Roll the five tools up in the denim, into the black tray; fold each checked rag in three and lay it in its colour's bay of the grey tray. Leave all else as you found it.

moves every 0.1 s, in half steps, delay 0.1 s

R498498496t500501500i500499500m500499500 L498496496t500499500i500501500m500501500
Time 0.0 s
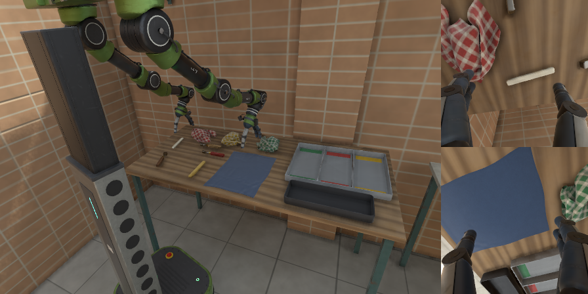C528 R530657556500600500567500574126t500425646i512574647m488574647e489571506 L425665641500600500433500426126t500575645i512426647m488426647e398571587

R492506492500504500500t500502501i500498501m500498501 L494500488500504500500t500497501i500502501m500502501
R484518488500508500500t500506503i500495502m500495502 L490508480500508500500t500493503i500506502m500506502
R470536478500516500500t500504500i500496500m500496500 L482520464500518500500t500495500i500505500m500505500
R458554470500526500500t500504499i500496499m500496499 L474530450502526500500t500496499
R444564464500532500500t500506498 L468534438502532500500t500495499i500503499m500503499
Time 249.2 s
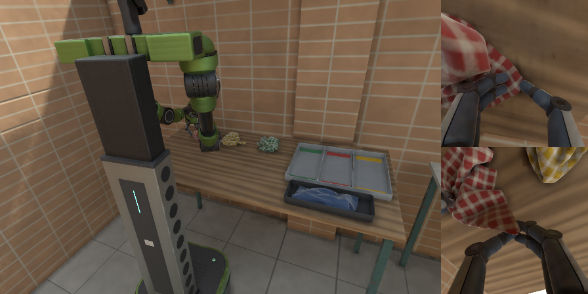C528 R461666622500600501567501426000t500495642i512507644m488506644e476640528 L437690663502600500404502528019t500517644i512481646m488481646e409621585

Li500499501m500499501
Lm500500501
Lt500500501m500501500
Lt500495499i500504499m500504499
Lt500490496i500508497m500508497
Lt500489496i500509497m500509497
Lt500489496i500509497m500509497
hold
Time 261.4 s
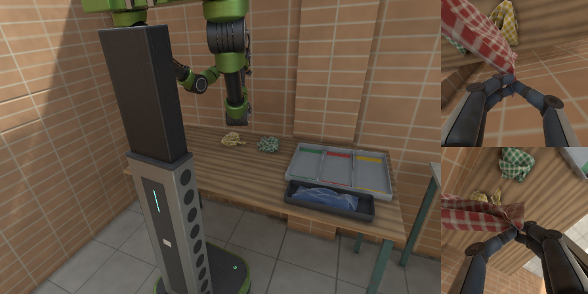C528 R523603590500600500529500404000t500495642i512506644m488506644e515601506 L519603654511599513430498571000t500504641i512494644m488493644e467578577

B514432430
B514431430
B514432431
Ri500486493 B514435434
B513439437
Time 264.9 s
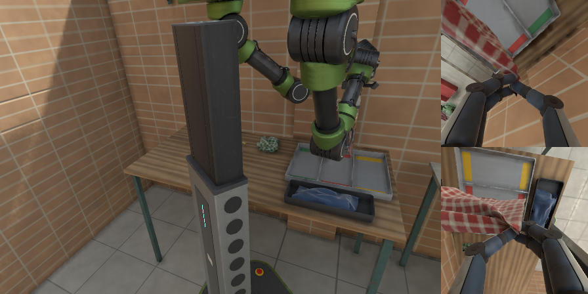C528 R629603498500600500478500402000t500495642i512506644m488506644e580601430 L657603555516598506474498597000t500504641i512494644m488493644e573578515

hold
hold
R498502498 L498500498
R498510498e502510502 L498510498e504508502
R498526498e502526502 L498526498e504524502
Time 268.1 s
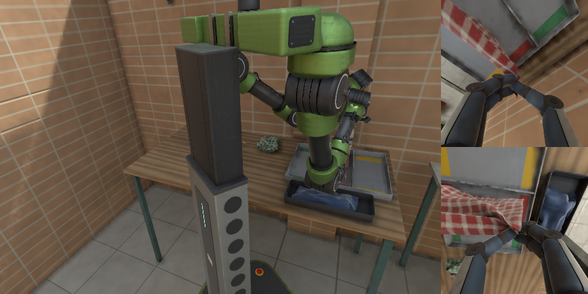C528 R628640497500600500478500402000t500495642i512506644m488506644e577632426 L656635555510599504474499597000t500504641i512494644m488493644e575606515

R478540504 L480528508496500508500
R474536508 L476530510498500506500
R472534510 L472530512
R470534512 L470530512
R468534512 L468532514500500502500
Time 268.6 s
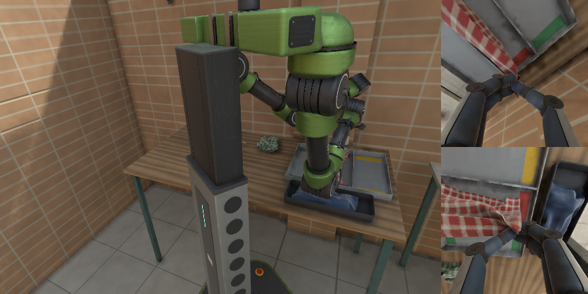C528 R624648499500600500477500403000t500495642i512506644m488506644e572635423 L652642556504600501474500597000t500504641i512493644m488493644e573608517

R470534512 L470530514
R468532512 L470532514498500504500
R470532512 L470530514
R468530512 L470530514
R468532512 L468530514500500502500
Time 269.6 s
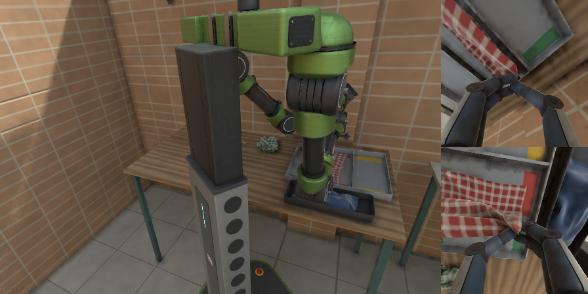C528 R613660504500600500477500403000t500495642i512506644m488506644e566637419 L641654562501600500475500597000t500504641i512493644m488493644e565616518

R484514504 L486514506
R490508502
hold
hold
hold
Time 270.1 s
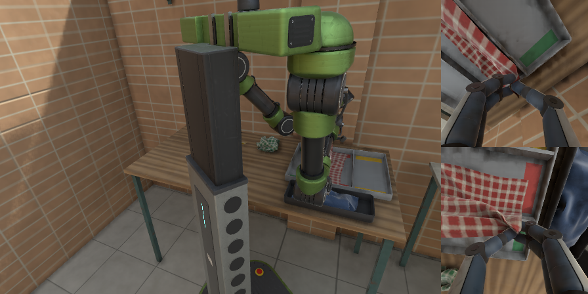C528 R610664505500600500477500403000t500495642i512506644m488506644e565637418 L639657563500600500474500597000t500504641i512493644m488493644e563617518

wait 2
R504502496 L502502496
R508506492 L510506494
R516514488 L520512490
R524518484 L526518486
R528524482 L530522482
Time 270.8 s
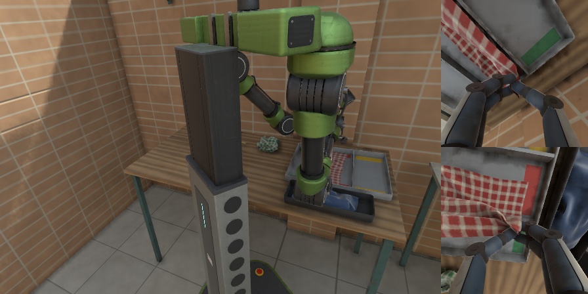C528 R612665504500600500477500403000t500495642i512506644m488506644e565637418 L641658562500600500475500597000t500504641i512493644m488493644e564617518

R528526480 L532524480
R528528480 L530526480
R528528480 L528526480
R528530482 L528528482
R526532482 L528530482
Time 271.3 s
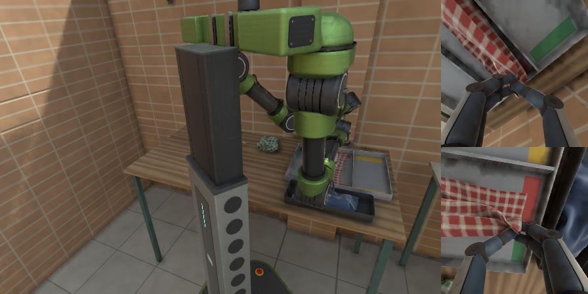C528 R618670501500600500477500403000t500495642i512506644m488506644e566637416 L647664559500600500475500597000t500504641i512493644m488493644e568613517

R524532484 L528530484
R524532484 L526530482
R522530484 L526530482
R522530486 L526530482
R520526486 L524528486
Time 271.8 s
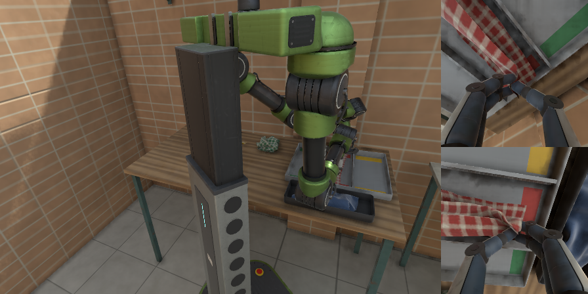C528 R623677498500600500477500403000t500495642i512506644m488506644e566637415 L653670555500600500474500597000t500504641i512494644m488493644e573608516

R516522488 L522522486
R512518490 L516516490
R508512492 L510512492
R504508496
L500502496
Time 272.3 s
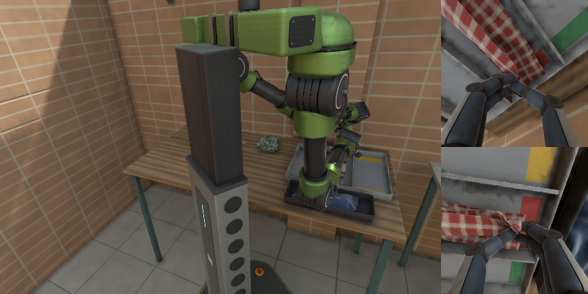C528 R627681496500600500477500403000t500495642i512506644m488506644e567637415 L657675553500600500474500597000t500504641i512494644m488493644e578602516

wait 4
R498498498
R496498500 L496498502
R494498502 L494502504
R490500506 L492506508
R486502512 L488510510
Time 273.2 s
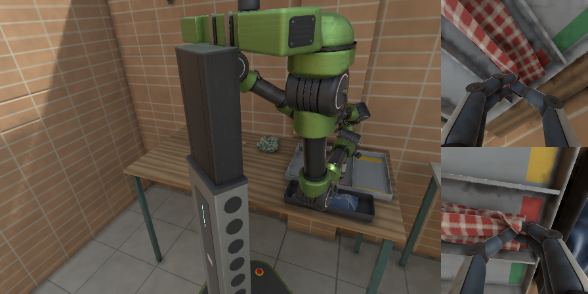C528 R626681497500600500477500403000t500495642i512506644m488506644e567637415 L657675553500600500474500597000t500504641i512494644m488493644e579602516

R482502516 L486512512
R480502518 L484514514
R480504516 L484514514
R480506516 L482516514
R482506514 L484518512
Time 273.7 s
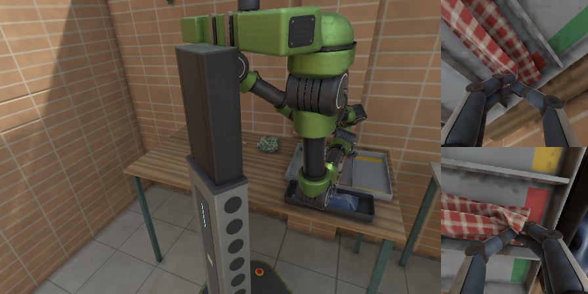C528 R623682500500600500477500403000t500495642i512506644m488506644e566637415 L655678556500600500475500597000t500504641i512494644m488493644e577603517

R482508514 L486518512
R484508514 L488520510
R486512512 L490520508
R488510510 L490520508
R488510508 L492516506
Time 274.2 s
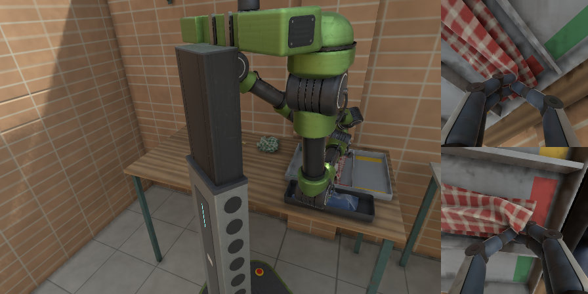C528 R620684503500600500477500403000t500495642i512506644m488506644e566637416 L653683558500600500475500597000t500504641i512494644m488493644e576604518

R490508506 L492514506
R492506504 L494510504
R496504502
L496502500
R498500500
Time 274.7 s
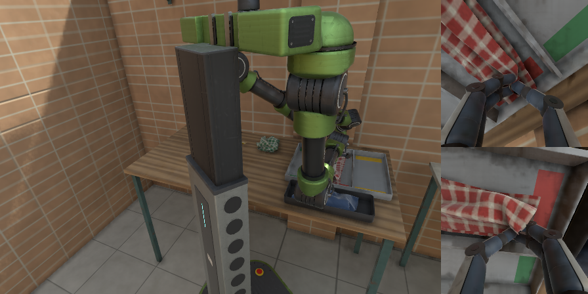C528 R619686504500600500477500403000t500495642i512506644m488506644e566637417 L652685559500600500475500597000t500504641i512494644m488493644e577603519

hold
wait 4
L496496498
hold
hold
hold
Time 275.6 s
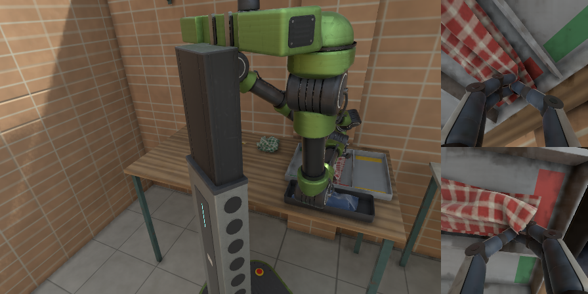C528 R619686504500600500477500403000t500495642i512506644m488506644e566637417 L652686559500600500475500597000t500504641i512494644m488493644e577603519

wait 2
R494502500t500514493i500488495m500488495 L492500502t500487493i500512495m500512495
R488506500t500511495i500490496m500491496 L488500506t500489495i500510496m500511496
R488506498t500507497i500494497m500495497 L486500506t500494498i500506498m500507498
R490502496t500496501i500502500m500503500 L490498506t500505502i500497501m500498501
R494498494t500487504i500510502m500511502 Lt500512504i500491502m500492502
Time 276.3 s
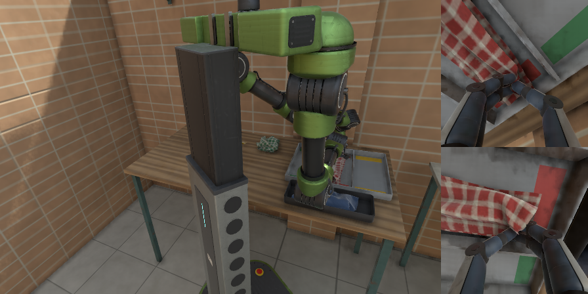C528 R618686504500600500477500403000t500495642i512507645m488506645e565637416 L651686560500600500475500597000t500504642i512493645m488493645e575605519

R496498494t500488504i500509502m500509502 L496498502t500512504i500492502m500492502
R498498494t500483503i500514502m500514502 Lt500514502i500489501m500489501
R498498494t500494501i500506501m500505501 L496496500t500506501i500495501m500495501
R496494492t500491500i500509500m500509500 L496494502t500508500i500492500m500492500
R496490494t500498500i500503500m500503500 L496490502t500503500i500496500m500496500
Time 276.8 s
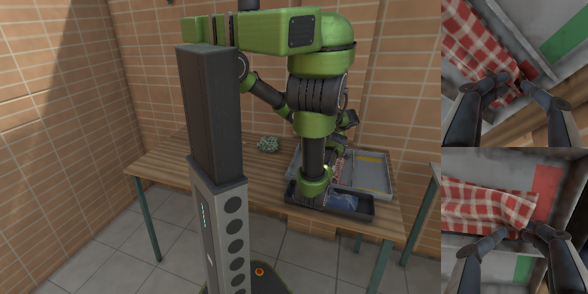C528 R617686503500600500477500403024t500479646i512520647m488519647e565638415 L650686561500600500475500597020t500519646i512482646m488483647e575605519

R496482494t500492500i500508500m500509500 L496484502t500508500i500492500m500491500
R496476494t500497500i500503500m500503500 L496476500t500503500i500497500m500496500
R498470496t500493500i500508500m500508500 L496470500t500508500i500492500m500492500
R498464498t500498500i500503500m500503500 L494464498t500503500i500496500m500497500
R500460502t500494500i500507500m500507500 L492460496t500507500i500492500m500493500
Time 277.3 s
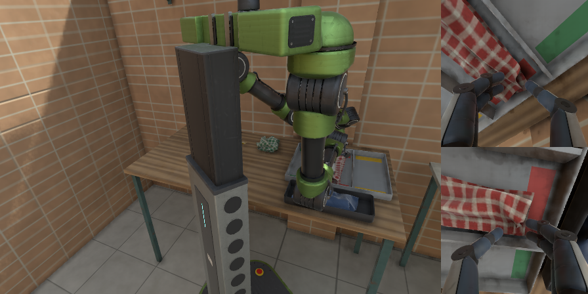C528 R617683502500600500477500403039t500471646i512528647m488528647e564638415 L650682561500600500475500597037t500528646i512474647m488474647e574607519

R500458504t500497500i500503500m500503500 L490458494t500503500i500497500m500497500
R500456504t500494500i500506500m500506500 L490456494t500507500i500493500m500493500
R500458504t500497500i500503500m500503500 L490456496t500503500i500497500m500496500
R500462502t500495500i500505500m500505500 L492460496t500506500i500494500m500494500
R500466502 L494464496t500503500i500497500
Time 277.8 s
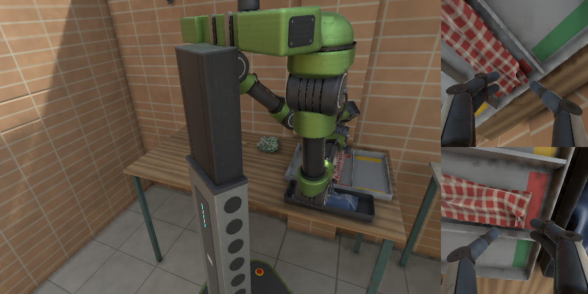C528 R617674503500600500477500403051t500465646i512534647m488534647e565637416 L649674561500600500475500597051t500534646i512467647m488467647e570610518

R500472502t500496500i500504500m500504500 L494472496t500504500i500496500m500496500
R500478502m500502500 L494480496
hold
L496492498
hold
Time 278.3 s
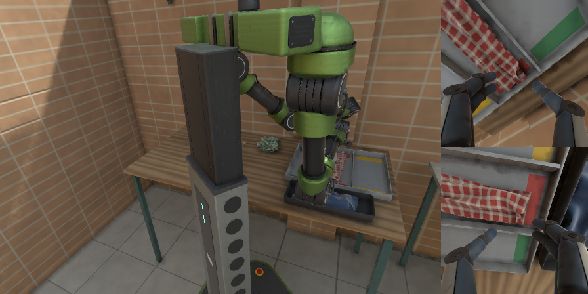C528 R617670504500600500477500403059t500461646i512538647m488537647e566637418 L648670560500600500475500597059t500538646i512463647m488463647e569612518

hold
hold
R510492500500492500500t500499500i500501500m500502500 L492490500500502500500t500501500i500499500m500499500
R520484500502484500500t500497500i500503500m500504500 L486482502500504500500t500504500i500496500m500496500
R536474500502474500500 L476468506500508500500
R548468500500466500500t500496500i500504500m500504500 L468456508500512500500i500496500m500496500
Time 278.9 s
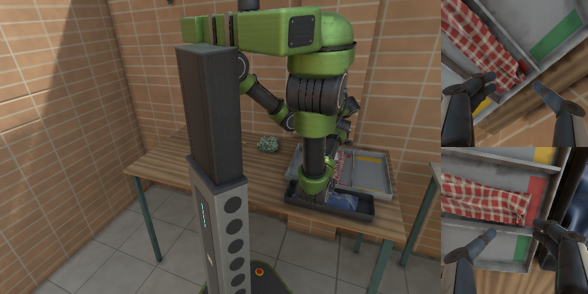C528 R619669504500600500480500402061t500460646i512538647m488539647e567637419 L647669560500600500475500597061t500540646i512462647m488462647e568613518

R556460502500458498500t500497500i500504500m500503500 L464450510500514500500t500503500i500497500m500497500
R560458502500456498500t500496500i500504500m500504500 L460446510500516500500t500504500i500496500m500496500
R562458504500454500500t500496500i500504500m500504500 L460446510500516502500t500504500i500496500m500496500
R562458502500456500500t500496500i500504500m500504500 L460446510500514502500t500504500i500496500m500496500
R556462502500460500500 L462452510500512502500i500497500m500497500
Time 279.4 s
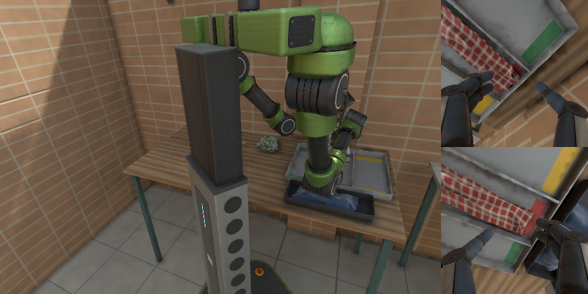C528 R630662505501600500507500400072t500455646i512544647m488544647e576633425 L641659563500600500485500599072t500545646i512456647m488456647e562618517

R548466500500466500500t500497500i500503500m500503500 L468458508500512500500t500503500i500497500m500497500
R536474500500472500500 L474468506500510500500
R528480500500478500500 L480476504500508500500
L486484502
R508492498
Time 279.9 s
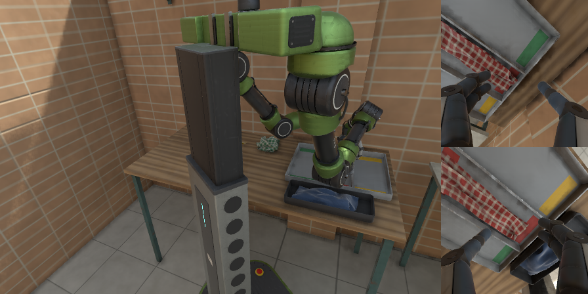C528 R639656505500600500530500405079t500451646i512547647m488547647e586628431 L635652564500600500492500600079t500549646i512453647m488453647e558621518

hold
hold
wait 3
L500498500
hold
hold
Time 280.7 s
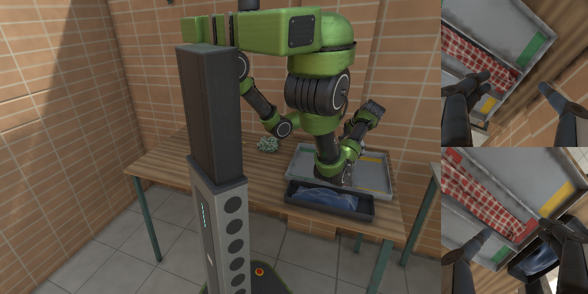C528 R640655505500600500533500405079t500451646i512547647m488547647e587627431 L634651565500600500493500600079t500549646i512453647m488453647e558621518

L500498498
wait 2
B500501503
B500505511
B499510522
B498515535
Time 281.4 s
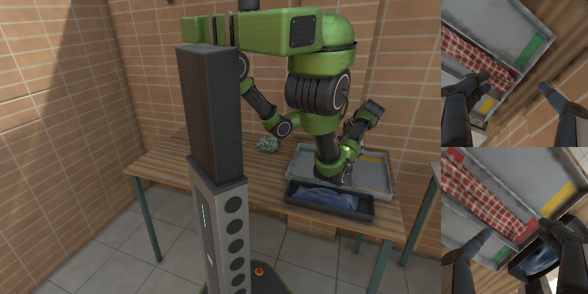C528 R639655507500600500534500406079t500451646i512547647m488548647e587627433 L633651566500600500492500600079t500549646i512453647m488453647e557621519

B497520546
B497525556
B496529564
B495531571
B495533576
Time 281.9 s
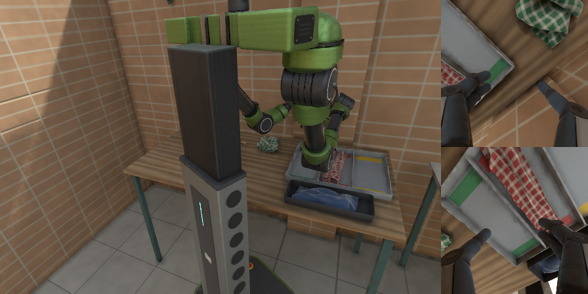C528 R619655538500600500550500413079t500451646i512547647m488548647e580627456 L601651595500600500474500597079t500549646i512453647m488453647e535621535

B495534579
B495535580
B494534578
B495533575
B495531570
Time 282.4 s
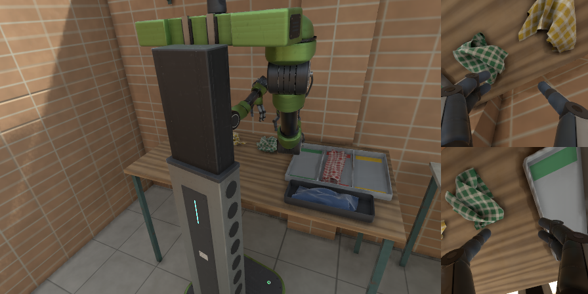C528 R570656582500600500574500433079t500451646i512547647m488548647e556627494 L536651631500600499446501584079t500549646i512453647m488453647e488621554

B496528564
L502498496 B496523555
B498519545
B498515534
B499510522
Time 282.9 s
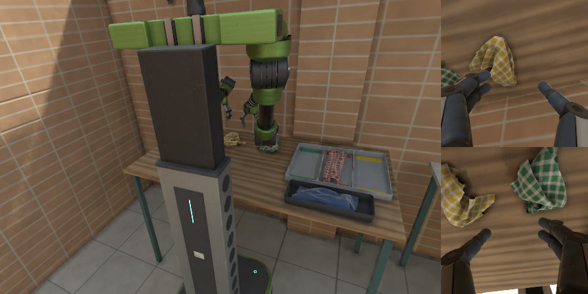C528 R531655601501600500587500450079t500451646i512547647m488548647e538627511 L487651642500600499430501571079t500549646i512453647m488453647e459621557

B500504510
hold
hold
hold
hold
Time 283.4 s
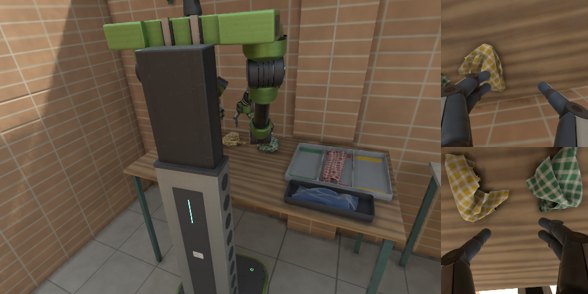C528 R527656603500600500588500452079t500451646i512547647m488548647e537627513 L482651643500600500428500569079t500549646i512453647m488453647e457621557

hold
R498508504500498500500t500502500i500498500m500498500
R500518512500496500500t500504500i500497500m500497500
R502532522500492500500t500502500
R502542532500488498500t500507500i500492500m500492500
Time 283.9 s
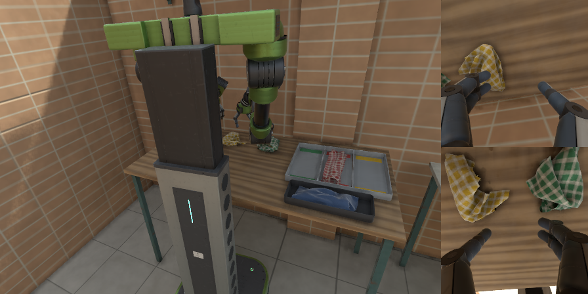C528 R526657604500600500588500453077t500453646i512546647m488546647e537627513 L481651643500600500428500569079t500549646i512453647m488453647e457621557

R500550538500486498500t500504500i500497500m500497500
R500554540500484498500t500511498i500492499m500492499
R500556542500484498500t500505500i500495500m500495500
R500556540500484498500t500508500i500491500m500491500
R500556540500486500500i500490500m500489500
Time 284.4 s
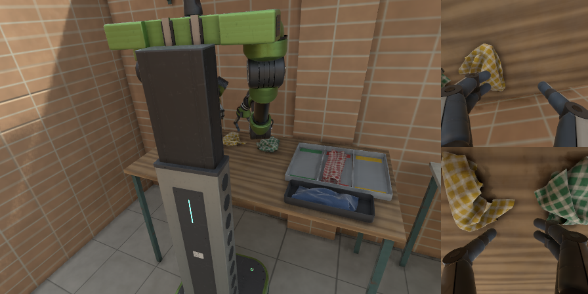C528 R527666612501600499592499462059t500462645i512538646m488538646e537623520 L482651643500600500428500569079t500549646i512453647m488453647e457621557

R500558536500488500500t500509500m500492500
R502560530502488500500t500505500m500495500
R500562524502490500500t500505500i500495500m500495500
R500560518502492500500t500505500i500495500m500495500
R498556512t500505500i500495500m500495500
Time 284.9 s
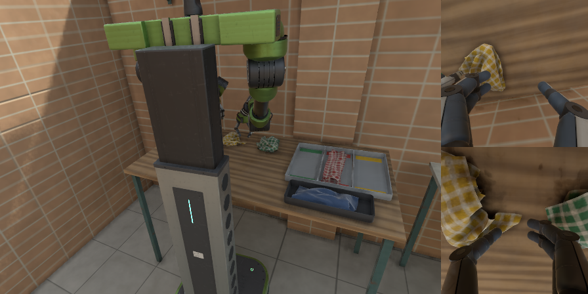C528 R527679619502600499595498470041t500470646i512528647m488528647e537617528 L482651643500600500428500569079t500549646i512453647m488453647e457621557

R500546506t500506498i500496499m500496499
R500538502502498500500t500502500i500498500m500498500
R500530500t500506499i500496499m500496499
R500522498t500499501i500501501m500501501
R500512498i500501500m500501500
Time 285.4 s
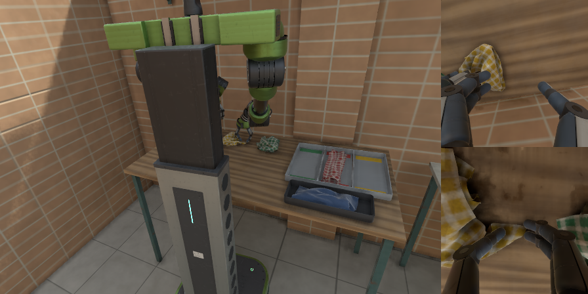C528 R526688621502600500596498472029t500477645i512523646m488523646e537613532 L481651643500600500428500569079t500549646i512453647m488453647e457621557

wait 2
Rt500497501
Rt500496501
hold
R500504496t500501500i500499500m500499500
R500506496t500506499i500495499m500495499
R500506494t500513496i500490497m500490497
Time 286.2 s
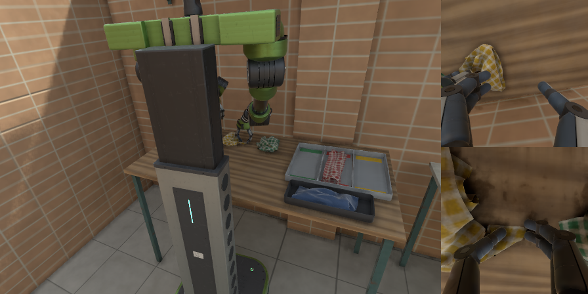C528 R527690621501600500596499473029t500478645i512524646m488524646e538612533 L482651643500600500428500569079t500549646i512453647m488453647e457621557

R502506494498500498500t500520492i500485495m500485495
Ri500487496m500487496
Rt500508498i500493499m500493499
Rt500485507i500509504m500509504
Rt500481508m500512505
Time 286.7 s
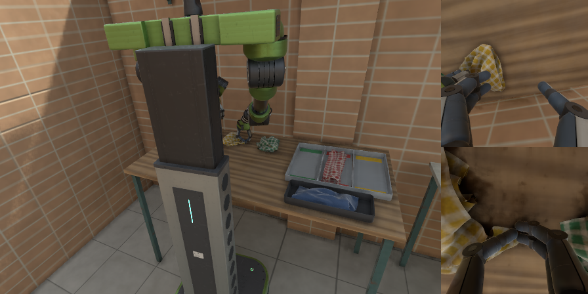C528 R527691621502600499596498473000t500496639i512509642m488509642e538612533 L482651643500600500428500569079t500549646i512453647m488453647e457621557

Rt500486506i500509504m500511505
Rt500489504m500507503
Rt500496503i500498501m500500502
Rt500500501i500498499m500498499
Rt500506498i500494498m500493498
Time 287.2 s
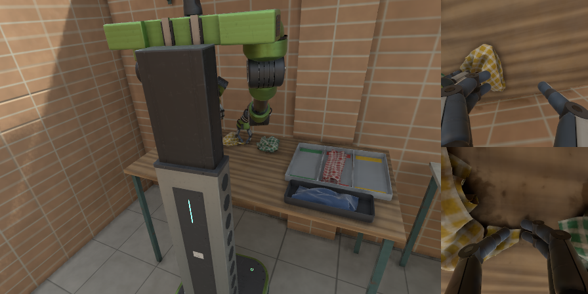C528 R527690621502600500596498473018t500484645i512518647m488519647e538612533 L482651643500600500428500569079t500549646i512453647m488453647e457621557

Rt500510496i500491497m500489496
Rt500500501i500498501m500497500
Rt500499501i500500501
Rt500503500i500498500m500498500
Rt500507498i500494498m500494498
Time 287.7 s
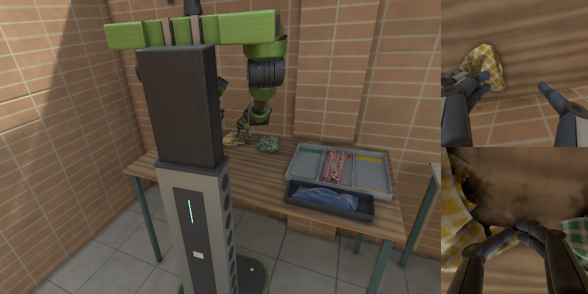C528 R527690621502600500596498473005t500490643i512512645m488512645e538612533 L481651643500600500428500569079t500549646i512453647m488453647e457621557

Rm500493498
Rt500506498i500495498m500494498
Rt500502500i500498500m500497500
Rt500504499i500497499m500495499
R500500496
R500500496t500511495i500491497m500490496
R500498496t500515491i500488495m500486494
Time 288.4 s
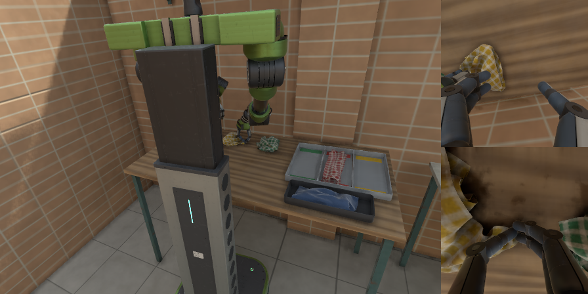C528 R527690621502600499596498473000t500496642i512506644m488507644e538612533 L482651643500600500428500569079t500549646i512453647m488453647e457621557

Rt500515491i500488495m500485494
Rt500515491m500485493
Ri500489495
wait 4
R500490496
R500484496502502500500
R502472494502504502500
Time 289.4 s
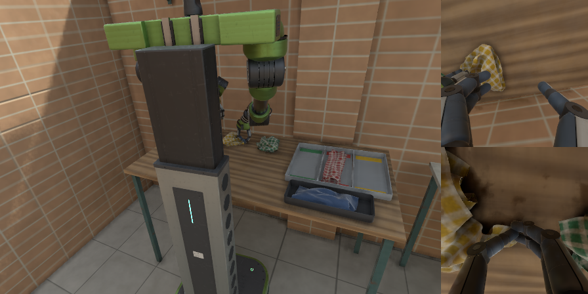C528 R527690621502600499596498473000t500498641i512503643m488506644e538613533 L481651643500600500428500569079t500549646i512453647m488453647e457621557

R502466494
R502464494500504502500
R500466494500504502500
R500472496
R500480496
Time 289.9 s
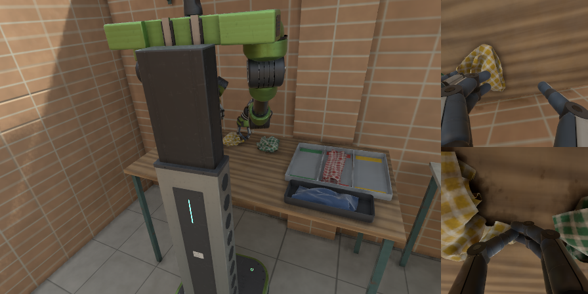C528 R527684621501600500595499470000t500498641i512503643m488505644e538615530 L482651643500600500428500569079t500549646i512453647m488453647e457621557

hold
R500494496
hold
hold
hold
R500490496500502500500
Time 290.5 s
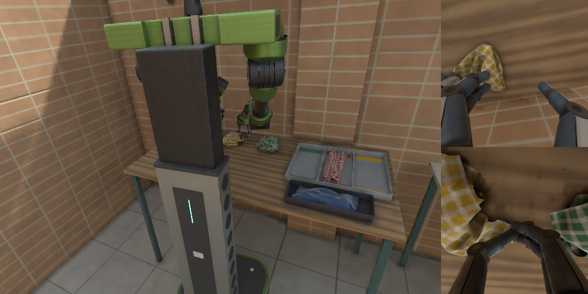C528 R527682620501600500595499469000t500498641i512503643m488505644e538616529 L482651643500600500428500569079t500549646i512453647m488453647e457621557

R500484494500504500500
R498472492500506500500
R498464490500508500500
R496450488502510500500m500486493
R496442484500512500500
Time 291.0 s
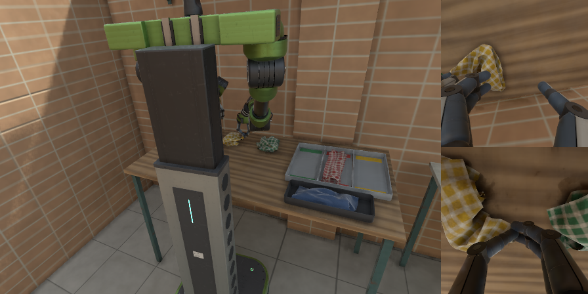C528 R527678620501600500594499466000t500498641i512503643m488505644e538617528 L482651643500600500428500569079t500549646i512453647m488453647e457621557

R496436482500514500500
R496434480500514500500
R496434478500514500500
R496436476500516500500
R496436474500518500500
